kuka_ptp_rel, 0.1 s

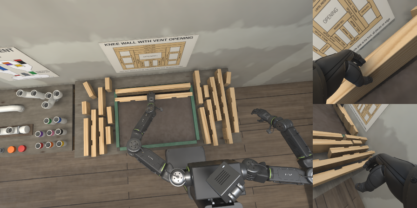R joints 52 110 -61 120 110 -42 -23, 383 -417 251, 0 -1 -100, 88 47 0, 48, tips 13 9 104, 18 70 105, 4 70 105, -10 70 102, -23 72 92. L joints 78 56 -105 88 23 -26 78, 638 298 110, 29 -7 -95, -95 5 -30, 32, tips 11 -16 104, 17 -61 105, 3 -61 105, -10 -61 103, -23 -59 91. Torso joints 740. Base. Camera 301 303 1460, 20 -2 -98, -10 -100 0

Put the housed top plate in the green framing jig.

R: GRIP(48.2)
L: PTP_REL {A1 -0.35, A2 -0.62, A3 0.00, A4 -0.47, A5 -0.52, A6 -0.54, A7 -0.07}
L: GRIP(17.0)
